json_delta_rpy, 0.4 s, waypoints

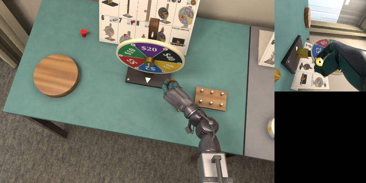R 768 22 143, 88 -10 -47, 28 90 34, 25, tips 15 26 122, 23 65 123, 6 67 123, -8 29 64, -17 31 57. Base. Camera 422 194 1131, 32 -3 -95, -11 -99 0

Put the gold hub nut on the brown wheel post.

{"arm": {"position": {"x": 1.5, "y": 72.1, "z": 56.3}, "rotation": {"roll": -6.6, "pitch": -16.3, "yaw": -2.0}, "grip": 0.11, "thumb": {"thumb_x": 0.9, "thumb_y": 21.5, "thumb_z": -7.0}, "index": {"index_x": -0.4, "index_y": -9.4, "index_z": -2.0}, "middle": {"middle_x": -0.3, "middle_y": -11.9, "middle_z": -4.2}, "ring": {"ring_x": -0.6, "ring_y": 0.4, "ring_z": -1.3}, "little": {"little_x": 0.9, "little_y": 0.0, "little_z": 0.5}}, "base": {"forward": 0.0, "left": -0.2, "turn_left": 0.0}}
